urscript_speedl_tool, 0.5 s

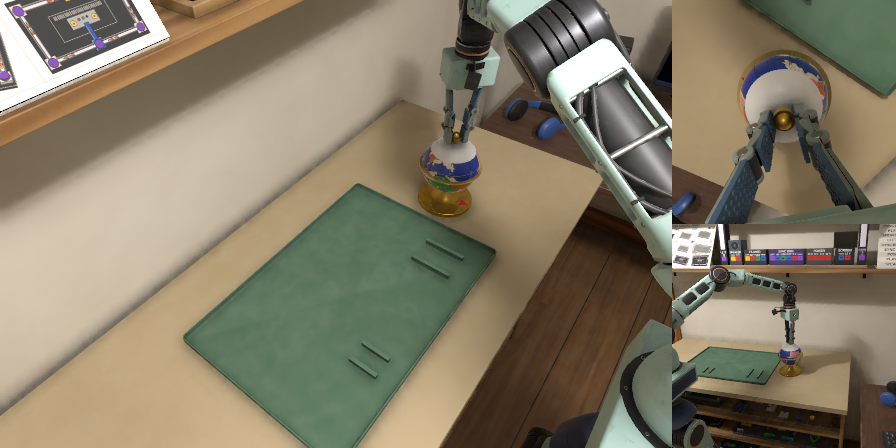R 244 596 850, 0 100 0, -99 0 -13, 23. Base. Camera 791, -2 72 70, 100 3 0

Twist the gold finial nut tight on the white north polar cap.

speedl(in_tool([0.000, 0.000, -0.002, 0.00, 0.00, 0.00]), a=5)
rq_move(190)
set_base([0.000, 0.000, 0.000])
